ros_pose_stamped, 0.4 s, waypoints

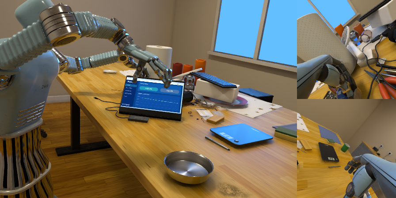R 599 113 217, 0 0 -100, 100 0 0, 108, tips 16 23 126, 25 155 127, 7 155 127, -11 156 122, -28 156 103. L 362 752 63, 1 3 -100, -46 -89 -3, 34, tips 16 -64 127, 25 -114 128, 6 -114 128, -11 -107 122, -28 -109 106. Camera 863 -849 437, -26 92 -28, 95 29 8
right_pose: {position: {x: 0.5988, y: 0.1125, z: 0.2166}, orientation: {x: -0.707, y: -0.707, z: 0.001, w: 0.000}}
right_gripper: {position: 0.1080}
right_thumb: {thumb_x: 0.0161, thumb_y: 0.0228, thumb_z: 0.1263}
right_index: {index_x: 0.0249, index_y: 0.1552, index_z: 0.1273}
right_middle: {middle_x: 0.0065, middle_y: 0.1551, middle_z: 0.1273}
right_ring: {ring_x: -0.0114, ring_y: 0.1558, ring_z: 0.1225}
right_little: {little_x: -0.0280, little_y: 0.1559, little_z: 0.1030}
left_pose: {position: {x: 0.3621, y: 0.7525, z: 0.0630}, orientation: {x: -0.971, y: 0.237, z: -0.002, w: 0.013}}
left_gripper: {position: 0.0338}
left_thumb: {thumb_x: 0.0160, thumb_y: -0.0635, thumb_z: 0.1268}
left_index: {index_x: 0.0248, index_y: -0.1139, index_z: 0.1277}
left_middle: {middle_x: 0.0065, middle_y: -0.1137, middle_z: 0.1275}
left_ring: {ring_x: -0.0112, ring_y: -0.1066, ring_z: 0.1225}
left_little: {little_x: -0.0277, little_y: -0.1089, little_z: 0.1063}

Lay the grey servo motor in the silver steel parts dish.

right_pose: {position: {x: 0.5983, y: 0.1127, z: 0.2164}, orientation: {x: -0.707, y: -0.707, z: 0.000, w: 0.000}}
left_pose: {position: {x: 0.3618, y: 0.7526, z: 0.0750}, orientation: {x: -0.969, y: 0.245, z: -0.002, w: 0.014}}
left_gripper: {position: 0.0193}
left_thumb: {thumb_x: 0.0162, thumb_y: -0.0722, thumb_z: 0.1257}
left_index: {index_x: 0.0240, index_y: -0.1068, index_z: 0.1266}
left_middle: {middle_x: 0.0064, middle_y: -0.1087, middle_z: 0.1267}
left_ring: {ring_x: -0.0112, ring_y: -0.1069, ring_z: 0.1225}
left_little: {little_x: -0.0277, little_y: -0.1086, little_z: 0.1063}
